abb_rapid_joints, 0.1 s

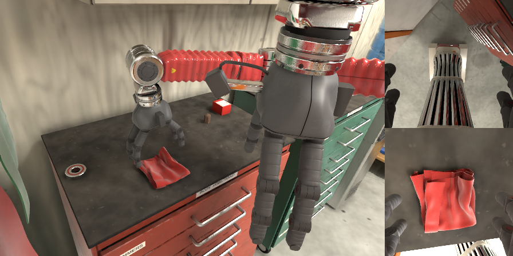R joints 80 31 -75 62 -104 101 -15, 616 -290 71, -10 -9 -99, -71 -69 13, 117, tips 19 -67 147, 18 67 147, -18 66 147, -18 -66 147. L joints 132 14 -111 102 -51 75 -15, 399 -5 266, 0 0 -100, 0 -100 0, 126, tips 18 74 147, 18 -74 147, -18 -74 147, -18 74 147. Torso joints 566. Camera 477 235 479, 8 -84 -53, -99 -14 7
T_ROB_R: MoveAbsJ [80.0,31.3,-75.4,61.8,-104.3,100.7,-15.2], vmax, fine, tool0;
T_ROB_R: g_MoveTo 117.3;
T_ROB_R: Set_thumb [18.6,-66.7,147.0];
T_ROB_R: Set_index [18.4,66.5,147.4];
T_ROB_R: Set_middle [-18.4,66.1,147.2];
T_ROB_R: Set_ring [-18.4,-65.9,146.9];
T_ROB_L: MoveAbsJ [132.2,13.8,-111.3,102.0,-51.4,75.2,-14.8], vmax, fine, tool0;
T_ROB_L: g_MoveTo 126.1;
T_ROB_L: Set_thumb [18.4,74.0,146.6];
T_ROB_L: Set_index [18.4,-74.1,146.5];
T_ROB_L: Set_middle [-18.4,-74.1,146.5];
T_ROB_L: Set_ring [-18.4,74.1,146.5];
Set_torso [565.9];

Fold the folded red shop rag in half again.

T_ROB_R: MoveAbsJ [80.0,31.1,-75.5,61.6,-104.2,101.0,-15.4], vmax, fine, tool0;
T_ROB_R: g_MoveTo 100.8;
T_ROB_R: Set_thumb [18.6,-57.7,146.0];
T_ROB_R: Set_index [18.4,56.5,146.4];
T_ROB_R: Set_middle [-18.4,56.1,146.2];
T_ROB_R: Set_ring [-18.4,-55.9,145.9];
